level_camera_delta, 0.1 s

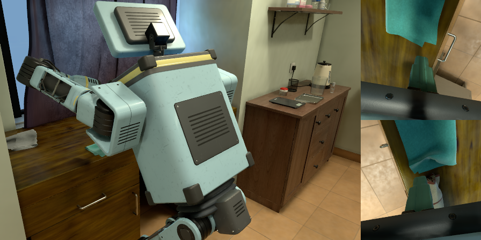R -203 556 1316, -25 94 24, -68 -35 64, 0. L -345 553 1154, -34 93 15, 68 36 -64, 0. Base. Camera 1399, 1 36 93, 100 -4 0

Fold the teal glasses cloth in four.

R493517507489500489500 L502518503491501486500
